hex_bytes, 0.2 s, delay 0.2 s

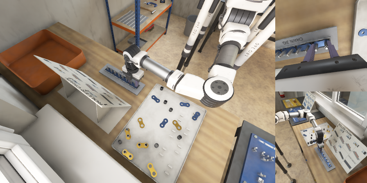R -23 633 439, 0 100 0, 81 0 -58, 41. Base. Camera 1473, 0 86 51, 100 0 0

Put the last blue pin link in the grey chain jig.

7FF8008007FC8128008A1800800800
